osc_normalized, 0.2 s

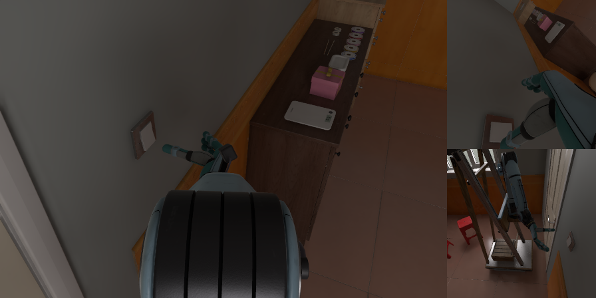R 486 -549 1310, 94 -34 -2, -33 -90 -29, 96, tips 15 -12 123, 21 106 124, 4 106 125, -12 107 122, -28 104 102. Camera 176 8 1837, 29 -70 -65, -92 -39 2

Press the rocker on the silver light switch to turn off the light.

done
